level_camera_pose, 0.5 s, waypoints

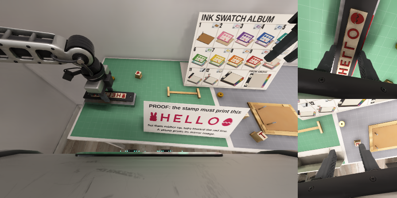R 373 177 246, 0 100 0, 100 0 -3, 47. L -180 369 246, 0 100 1, 7 -1 100, 45. Base. Head 0 59. Camera 418, 0 86 52, 100 0 0
R593544312500600500600500497047 L455592311500600501507499600045 B500500500 E500500

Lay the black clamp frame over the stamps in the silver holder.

L455594311500600500507500600035
